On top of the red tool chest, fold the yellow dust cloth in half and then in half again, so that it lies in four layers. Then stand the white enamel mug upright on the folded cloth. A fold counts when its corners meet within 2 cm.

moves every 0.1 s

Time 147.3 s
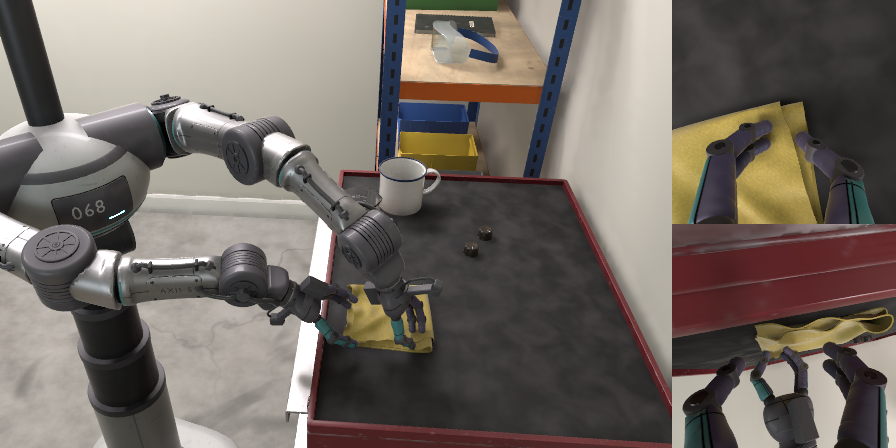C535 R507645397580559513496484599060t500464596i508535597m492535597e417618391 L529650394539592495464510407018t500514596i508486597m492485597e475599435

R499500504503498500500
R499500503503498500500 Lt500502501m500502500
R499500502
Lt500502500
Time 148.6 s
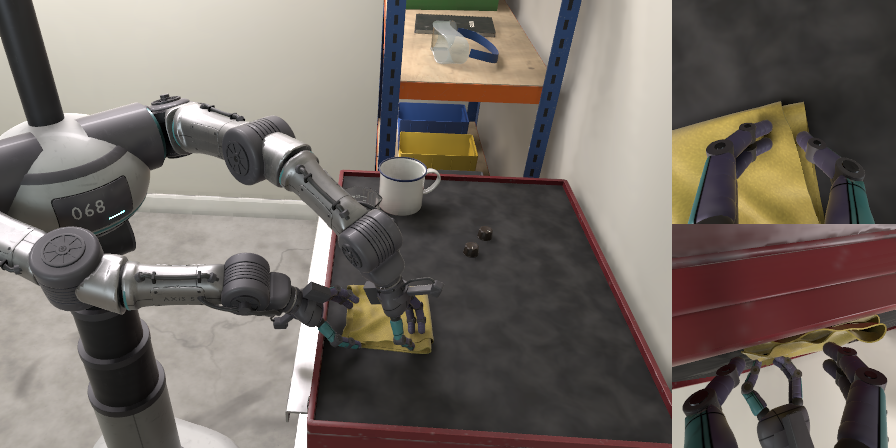C535 R508648399581555518493480598060t500464596i508535597m492535597e418620393 L529650394538592495464510407018t500515596i508486597m492487596e475599435

R500503503
R500503502
R500502501
R500502501 Lm500500501
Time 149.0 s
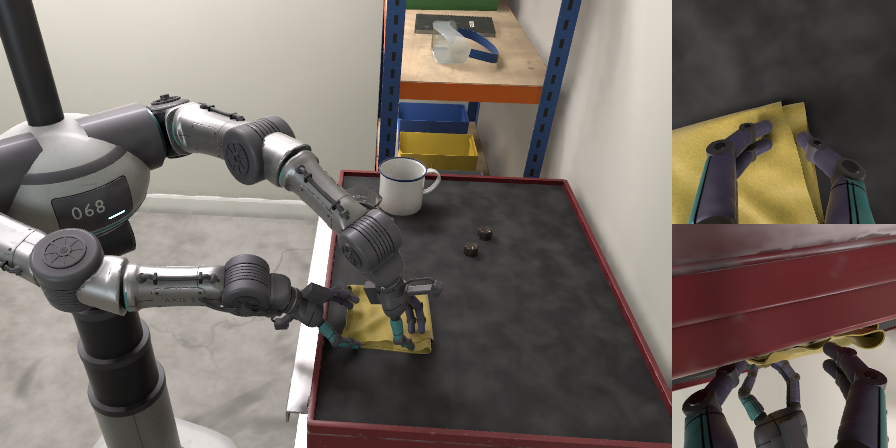C535 R508649400582555518493480598060t500464596i508535597m492535597e418621393 L529650394538592495464510407018t500515596i508486597m492486596e475599435

R500502501500499501500
L500501500
Rt500501500
hold
R500501500501500500500 Lt500500501
Rt500501500 L500500500
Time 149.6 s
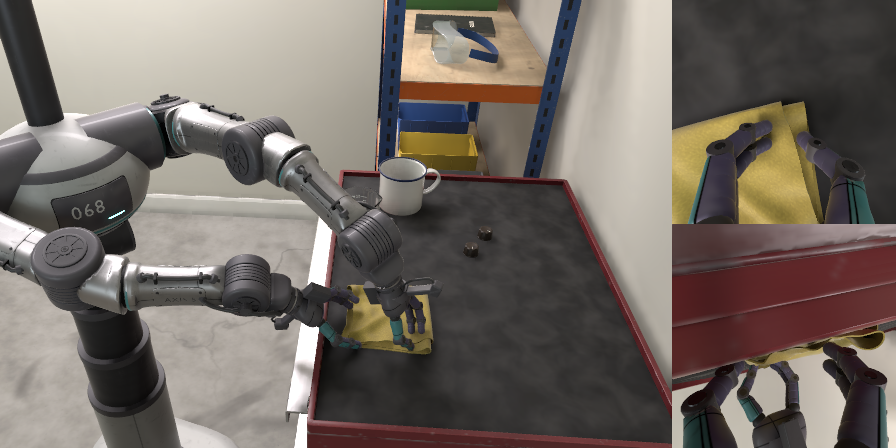C535 R508649400581555518492480598060t500463596i508535597m492535597e418621394 L529650394538592495464510407018t500515596i508486597m492486597e475599435

L501500500
Rt500501500 L502500500500500499500
L504500500500500498500
L505500500500500497500m500499500
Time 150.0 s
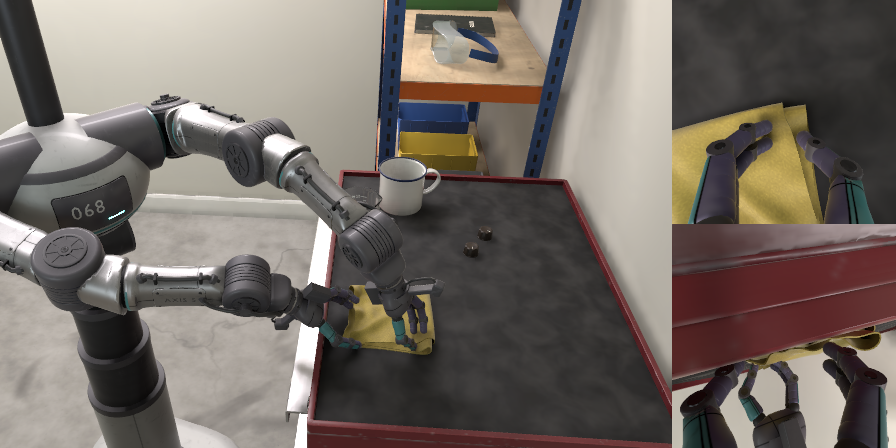C535 R508649400581555518492480598060t500464596i508535597m492535597e418621394 L530649394540592495464511407018t500515597i508486597m492487597e475599435

Rt500502500 L505500501499501496500t500500499
L505500501499501496500
L504500501500500497500
L502500500
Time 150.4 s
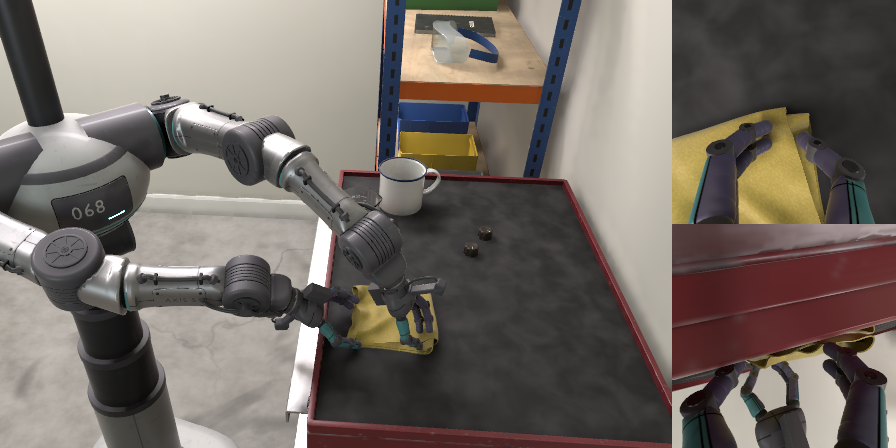C535 R509649400581555518492480598060t500464596i508535597m492535597e418621394 L532649394544589494464512408018t500515596i508486597m492486597e475599435

hold
Lm500499500
hold
Lt500502500i500498500m500497500
L500498500502500498500t500505500i500494500m500492500
Rt500501501 L499495500505500496500t500509500i500491500m500488499
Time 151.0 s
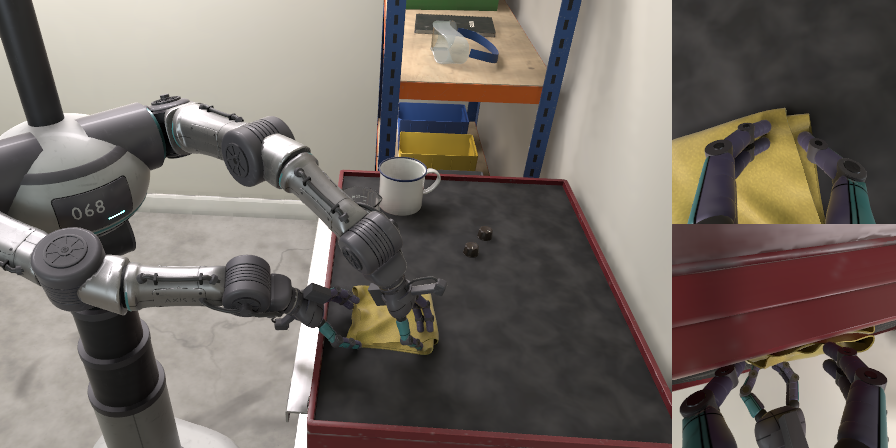C535 R509649400581555518492480598060t500464596i508535597m492535597e418621394 L532649394545589495464514408022t500517596i508484597m492483597e475599435

L498493500508500495500t500511500i500489500m500488500
L499493501509500495500t500511500i500489500m500490500
L499496502506500498500
L498498502504500500500
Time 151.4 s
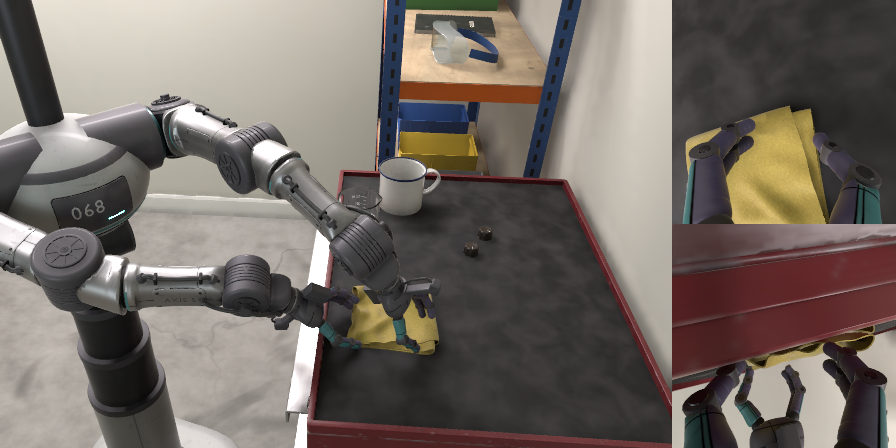C535 R508649400581555518492480598059t500464596i508535597m492535597e418621394 L532647394550586505465526410046t500529596i508472597m492471597e473600432

L498498503502500501500
Rt500501500 L498499503502499502500
L498500503502499502500
L497500503502500502500
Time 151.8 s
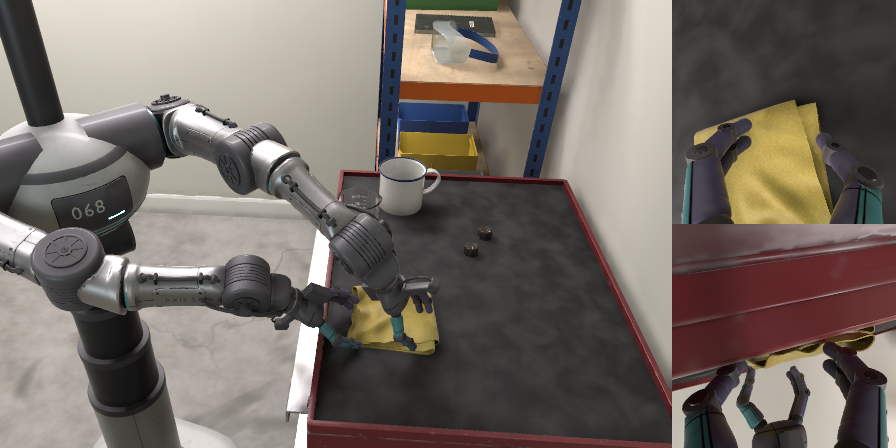C535 R509649400581555518492480598059t500464596i508535597m492535597e418621394 L531647396548587508465528411049t500531596i508470597m492470597e472600432

L497499503501500502500
L498499503501499502500
L498501503502499502500
L498502502
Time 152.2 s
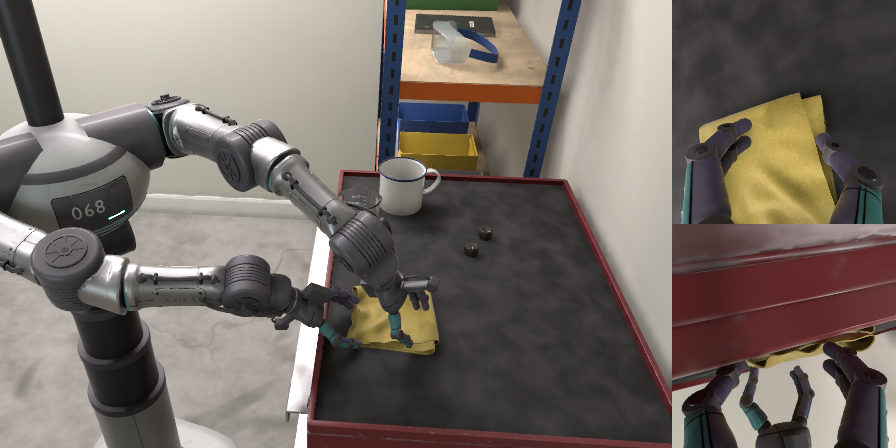C535 R509649400581555518492480598059t500464596i508535597m492535597e418621394 L530646397546588511465529411049t500531596i508470597m492470597e472600432

L499503501
L500504501
L500504500
L500503500
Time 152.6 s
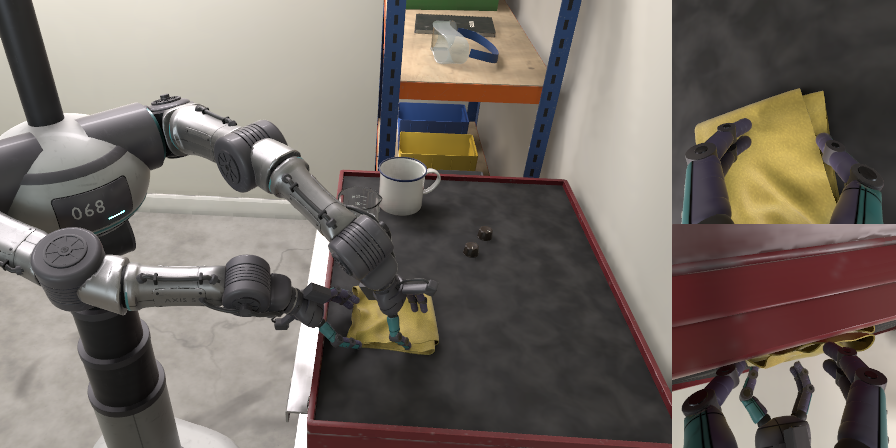C535 R509649400581555518492480598059t500464596i508535597m492535597e418621394 L529648397546588511465529411049t500531596i508470597m492470597e472600432

hold
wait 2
Rt500500499 L501502501t500502501
L503502500500500499500
L504502500500500498500
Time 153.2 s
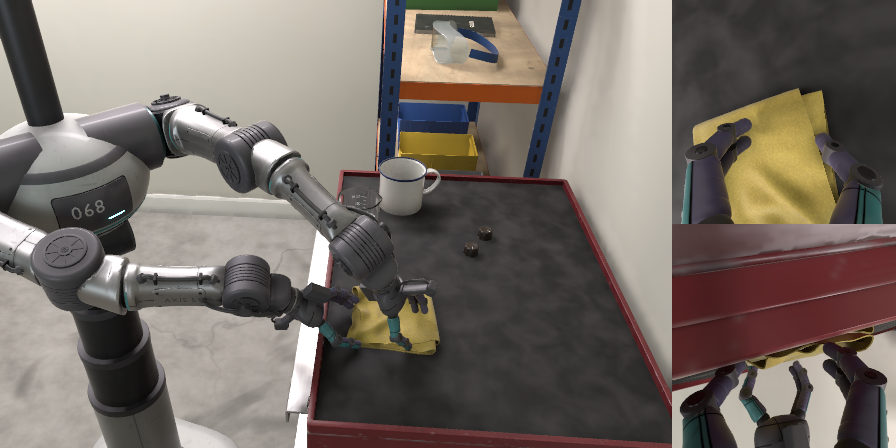C535 R508649400581555518492480598060t500464595i508535597m492535597e418621394 L530648397546588510465529411049t500530596i508470597m492470597e473600432

R500501500 L505502501500501497500
Rt500500501 L504502501
L504502501501500498500
R500501500 L504502500501500498500t500502500
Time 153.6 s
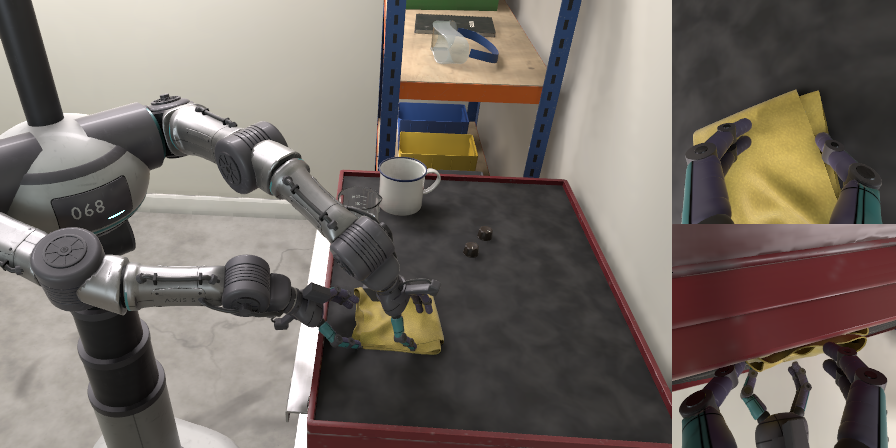C535 R508649400581555518492480598060t500464596i508535597m492535597e418621394 L531648397549587509465529411049t500530596i508470597m492470597e473601432

hold
Lt500503500
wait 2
R500500500 Lt500503500
R500499500
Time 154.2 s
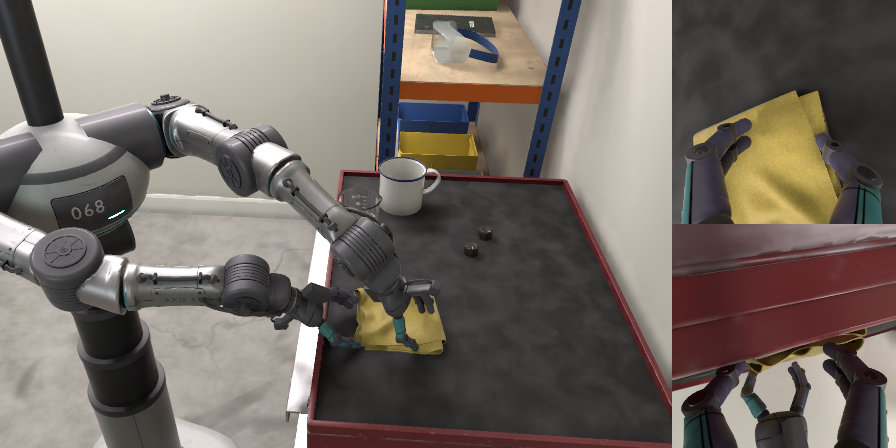C535 R508649400581555518492480598059t500464596i508535597m492535597e418621394 L532648397550586509465530411049t500530596i508470597m492470597e473601432

R500496499
R499494498
R499495497500501501500 L499502501500500501500t500504500
R498497497500501502500 L498502501
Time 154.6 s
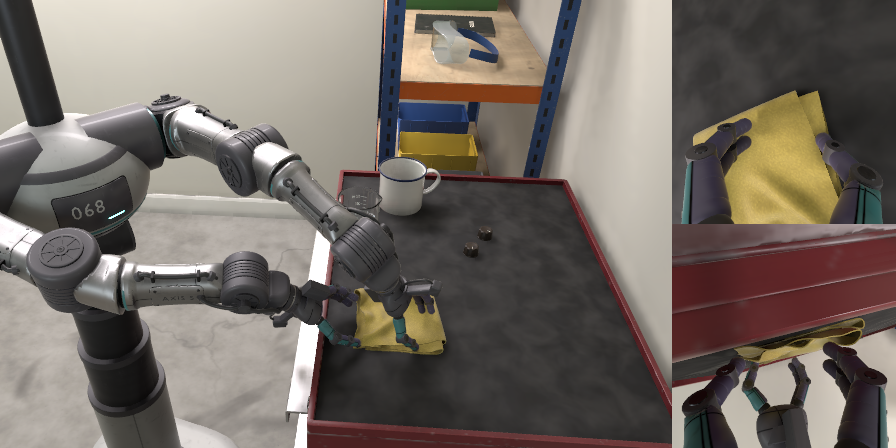C535 R508647399581556518493480598060t500464596i508535597m492535597e418620392 L532648397549586509465529411049t500530596i508470597m492470597e473601433

R497497497500500503500 L496502501501499502500
R496497497500500503500e499501497 L494502501502499503500
R497498498500500502500 L493502501502499504500
R498500498 L492502501502499504500
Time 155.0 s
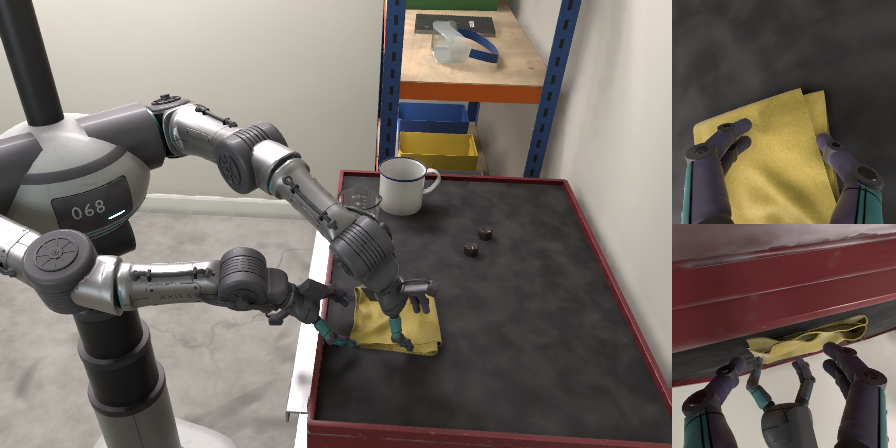C535 R507646398579559518494479598060t500464596i508535597m492535597e417619391 L530648397546588511465529411049t500531596i508470597m492470597e473600432

R499500499499500501500 L493502501502499504500
L495502501
hold
hold
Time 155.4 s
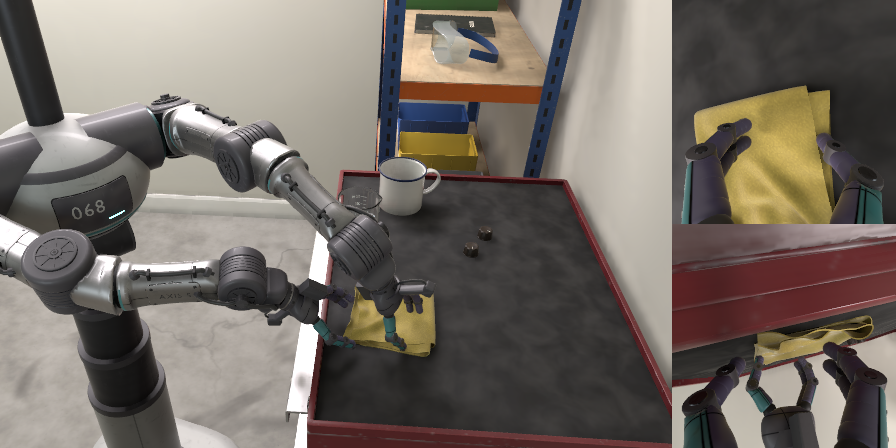C535 R506646398578560517494480598060t500464596i508535597m492535597e417619391 L528648397543590512465529411050t500531596i508470597m492470597e472600432

hold
R500501502500499499500
R500502504
R500504505499498499500
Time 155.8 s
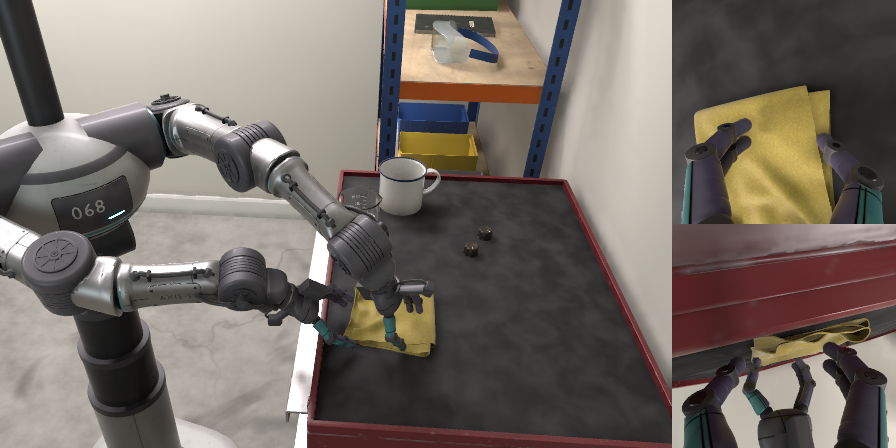C535 R506647399579559518493480598060t500464596i508535597m492535597e417620391 L528648397543590512465529411050t500531596i508470597m492470597e472600432

R500504506499497499500
R500503505
R501503504
R500503503
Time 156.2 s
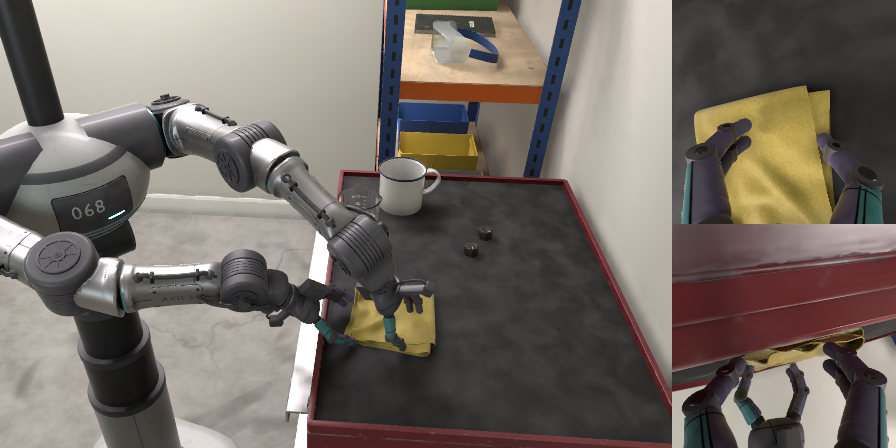C535 R507649401579558519490481598060t500464596i508535597m492535597e417621392 L528648397543590512465529411050t500531596i508470597m492470597e472600432

R500502502500499500500
R500502501
R500502501
R500502501500500500500
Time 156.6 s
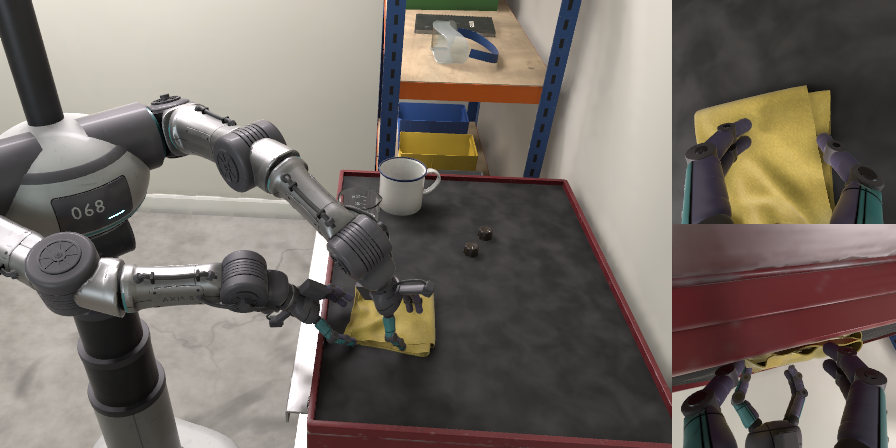C535 R507649401579558520489481598060t500463596i508535597m492535597e417621392 L528648397543590512465529411050t500531596i508470597m492470597e472600432

hold
Rt500501500
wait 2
L500501501
L500500501
L501500500
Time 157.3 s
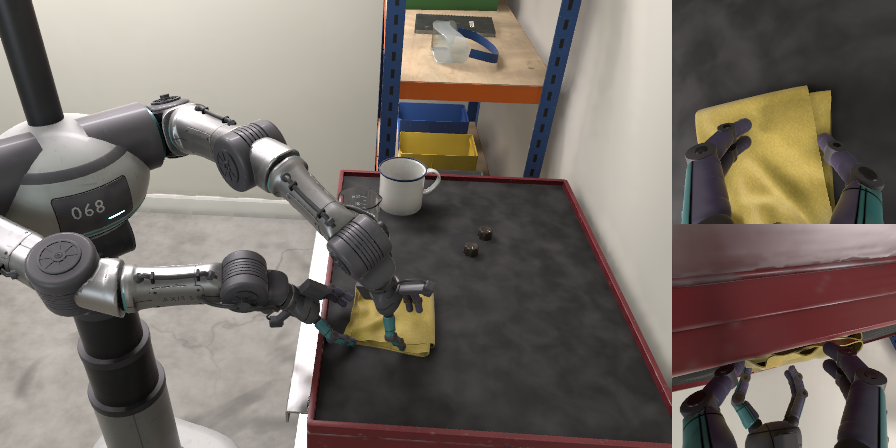C535 R507649401579558520489482598060t500463596i508535597m492535597e417621392 L528648397543590512465529411051t500532596i508470597m492470597e472599432

Rt500502500 L503500499500501498500t500502500
L505500498499501496500
L507500498499501495500t500501500
L507500498499502495500
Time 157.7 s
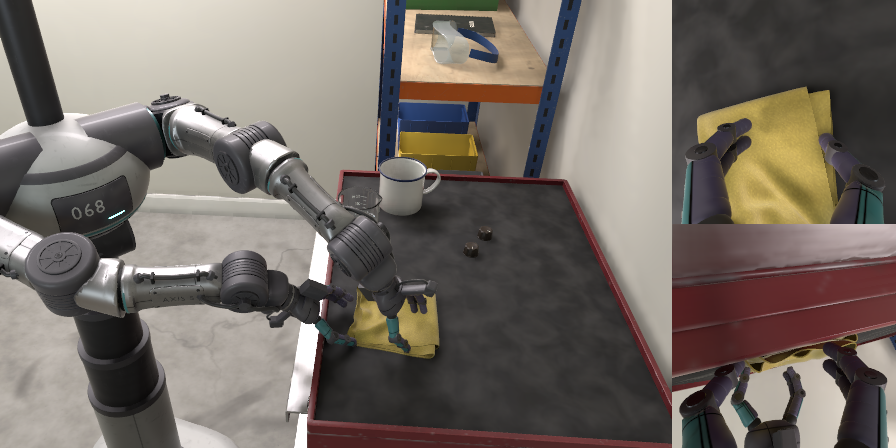C535 R507649401579558520489482598060t500464596i508535597m492535597e417621392 L530648397547588511465529411052t500533596i508470597m492470597e472600432

L507500499499502495500t500499500
Rt500502501 L506500499499501496500
L505500499499501497500
L505500499500501497500
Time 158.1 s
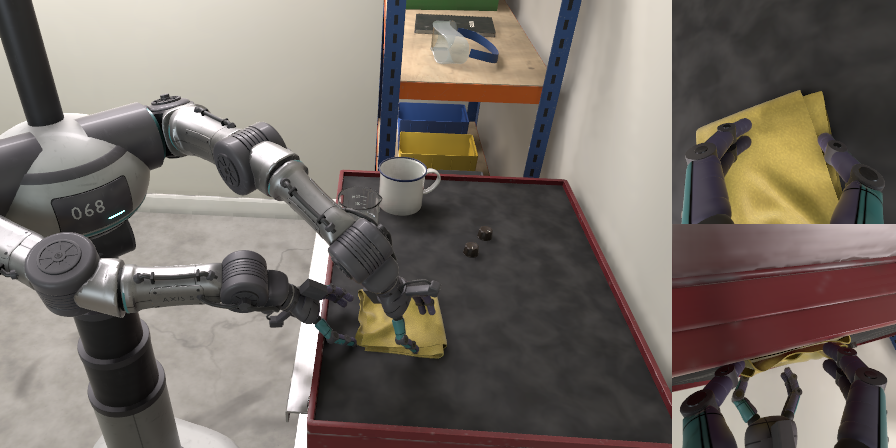C535 R507649401579558520489482598060t500464596i508535597m492535597e417621392 L532648396552585508465530411051t500532596i508470597m492470597e472601432

L505500499500501497500t500499500
L504501499499501497500
L503500500
L502500500500500499500
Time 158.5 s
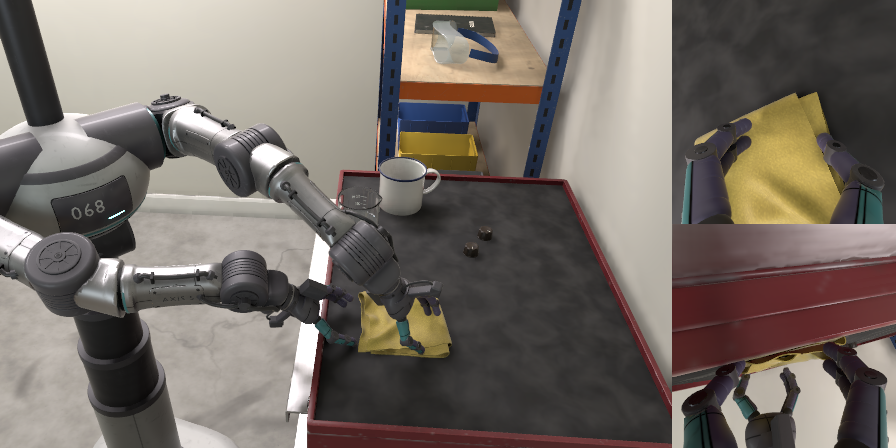C535 R507649401579558519489482598060t500464596i508535597m492535597e417621392 L534648396556583507465531411050t500531596i508470597m492470597e472601432

hold
hold
hold
R500499501t500504500i500497500m500497500 L500500501499500501500
R499497500t500507500i500495500m500493500 L500501501497500502500
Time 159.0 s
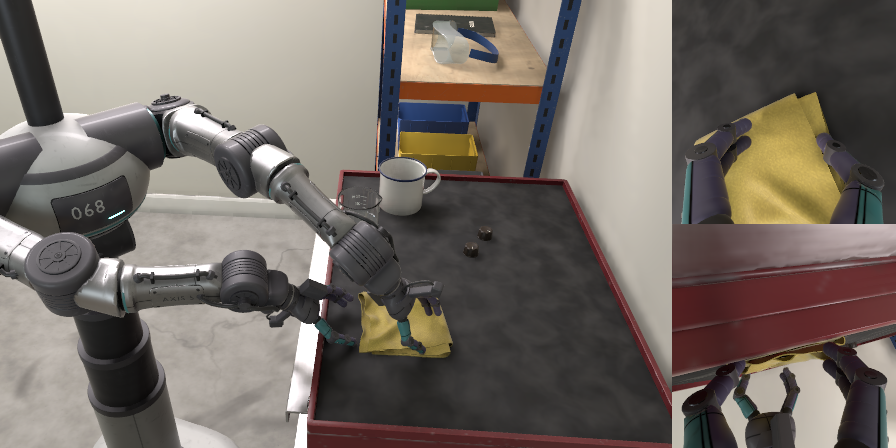C535 R507649401579558520489482598058t500465596i508534597m492535597e417621392 L534648396556583506465530411050t500531596i508470597m492470597e472601432

R499493500t500509500m500495500 L500502501495499504500
R498490499t500504500i500494500m500495500 L500502501494499506500
R499492497499500500500t500504500i500492500m500493500 L501502501494499506500
R499495495498500501500t500506500i500490500m500491500 L501502501494500506500
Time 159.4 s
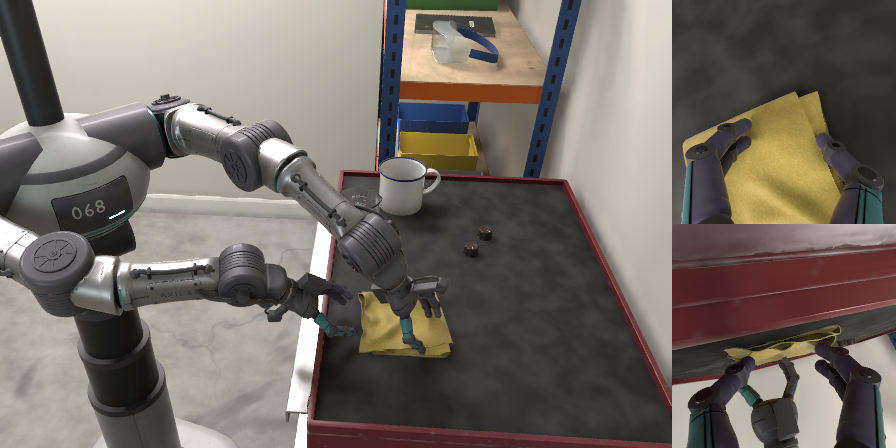C535 R506646401579559520489482598044t500472596i508527597m492528597e417619390 L534649396549587500464520409049t500531596i508470597m492470597e474600434

R499497495498499501500t500507500i500489500m500489500 L501503501494500506500
R498499494498499501500t500508500i500495500m500495500 L500503501495499505500
R498500493497499501500i500495500m500495500 L500502501496499504500
R499500493497499501500t500505500i500496500m500496500 L499502501497500503500t500501501
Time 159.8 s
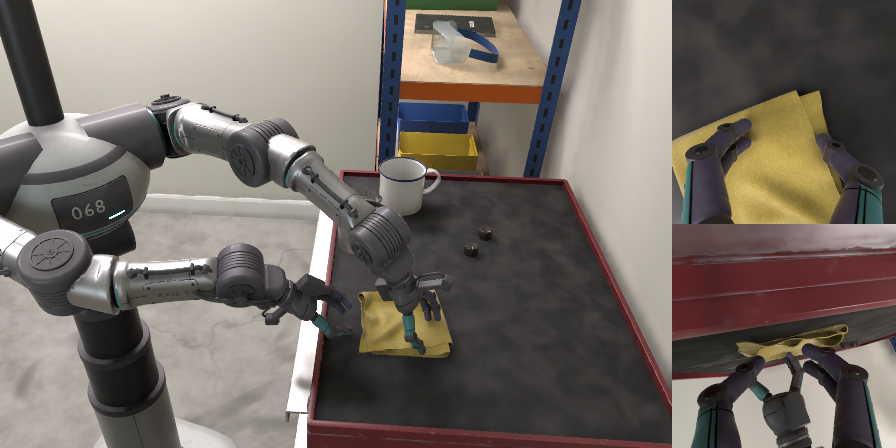C535 R505645398577561518488485598027t500480596i508519597m492519597e417618389 L534650396542590493464510407049t500530596i508470597m492470597e476600436

R499500493497499501500t500505499i500495499m500495499 L497501501499501504500
R498500493497499501500t500502500i500499500m500499500 L494501501501502504500
R498500493497499501500t500501500i500499500m500499500 L492501501502503505500
R499500494497499502500 L491501501502503506500
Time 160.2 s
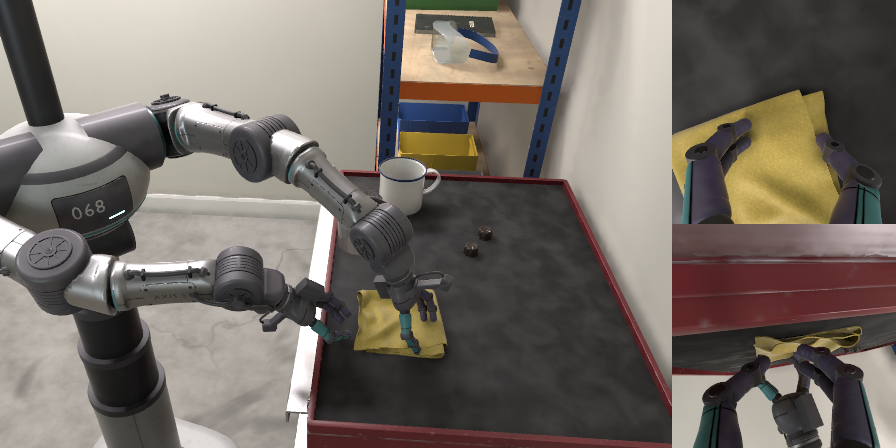C535 R505646395576562517487489599020t500484596i508515597m492516597e417618389 L532650396537593492461507408049t500531597i508470597m492470597e477599437

R499500495 L491501501503503506500t500501500
R499500496 L491501501503503506500
R499500497499500500500 L492501500502503505500
L494501500501502504500
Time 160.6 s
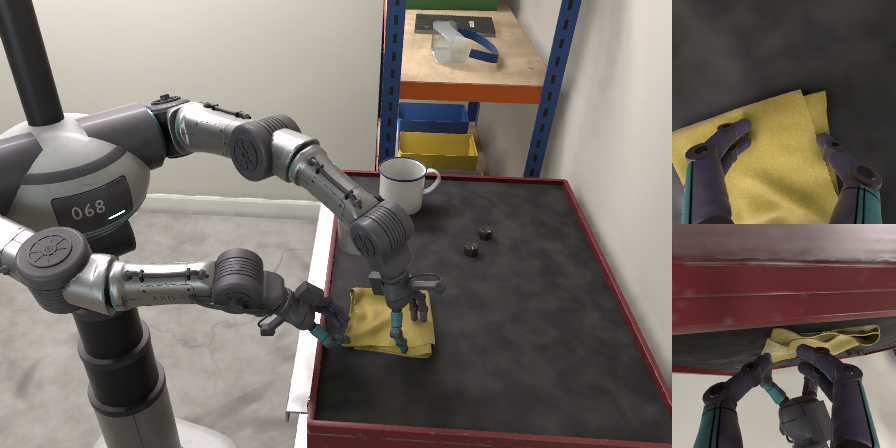C535 R504646393575564516487491599020t500484596i508515597m492515597e417617389 L529650396528596493456506410050t500531596i508470597m492470597e477599437

L497501501501501502500
Lt500500499
hold
hold
R501502501500499499500
